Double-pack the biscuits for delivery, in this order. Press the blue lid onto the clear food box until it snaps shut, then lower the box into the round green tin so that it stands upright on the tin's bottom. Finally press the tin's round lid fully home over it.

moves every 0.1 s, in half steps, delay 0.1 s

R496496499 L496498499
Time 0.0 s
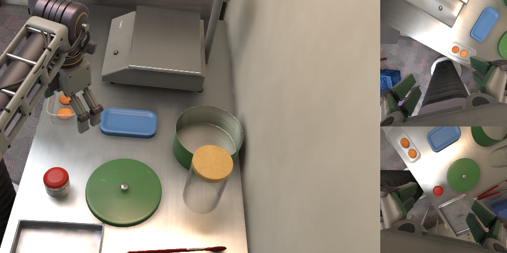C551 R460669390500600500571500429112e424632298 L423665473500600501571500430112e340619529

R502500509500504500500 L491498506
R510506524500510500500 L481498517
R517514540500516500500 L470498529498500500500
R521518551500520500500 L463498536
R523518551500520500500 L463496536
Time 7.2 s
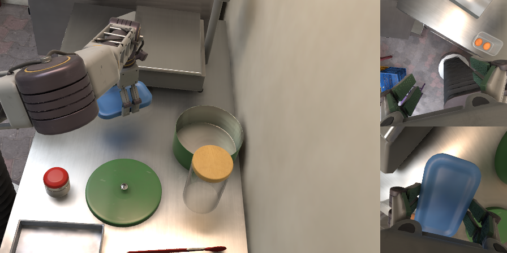C551 R480718447500600500559500419097e464620355 L396665499500600500571500430112e308626545

R484490509500466500500
R484490509500464500500
R484492509500464500500
R484492509500466500500
R484490509500466500500
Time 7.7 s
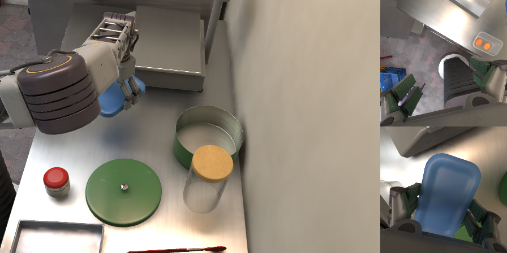C551 R477716449500600500581500441097e464620356 L396665499500600500571500430112e308626545

R484490509500464500500
R482492509502464500500
R482492509502466498500
R484492509500466498500
R484490509500464500500
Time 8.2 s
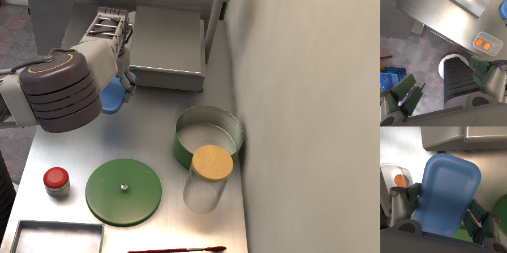C551 R473715452500600500596500471097e464621357 L396665499500600500571500430112e308626545

R484490509500464500500
R486492510500468500500
R488492508500472500500
R489492504500480500500
R491496502500488500500
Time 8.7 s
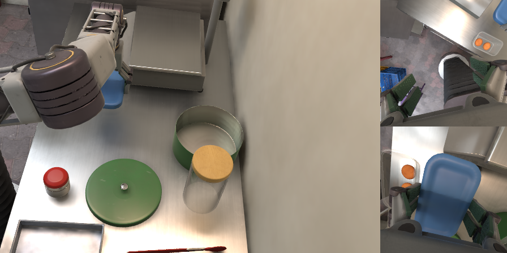C551 R470713455500600500600500503097e465621359 L396665499500600500571500430112e308626545

R494496501500494500500
hold
R498496500
hold
R494498499
R480498498500498500500
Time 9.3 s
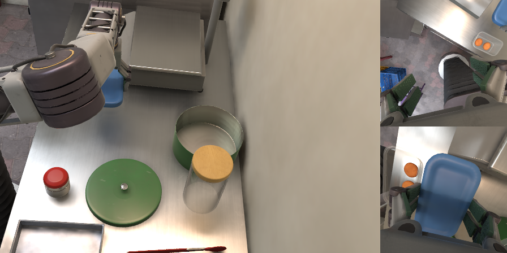C551 R469713455500600500600500509097e465621360 L396665499500600500571500430112e308626545

R462500497498498502500
R442502497497500504500
R423504495497500506500
R414504494495500505500
R412506493495500507500
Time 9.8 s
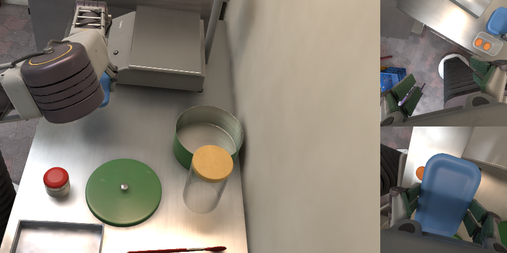C551 R457714454498600498600503509097e464619361 L396665499500600500571500430112e308626545

R425512496495500507500
R443518497495500507500
R468522498
R486522497499500504500
R494514497500500502500
